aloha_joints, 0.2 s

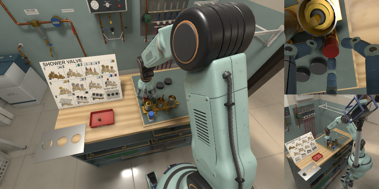R joints -4 26 105 -1 43 -36, 470 34 83, -1 0 -100, 76 65 -1, 40, tips 0 -28 147, 24 14 147, -24 14 147. Torso joints 285. Base. Head -17 52. Camera 44 188 669, 59 -18 -78, -30 -96 0
[-0.072, 0.448, 1.830, -0.020, 0.744, -0.626, 0.28, 0.000, -0.028, 0.147, 0.024, 0.014, 0.147, -0.024, 0.014, 0.147, 0.285, 0.000, 0.000, 0.000, -0.299, 0.901]

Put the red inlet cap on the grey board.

[-0.071, 0.456, 1.833, -0.020, 0.732, -0.627, 0.28, 0.000, -0.028, 0.147, 0.025, 0.014, 0.147, -0.024, 0.014, 0.147, 0.285, 0.000, 0.000, 0.000, -0.299, 0.901]
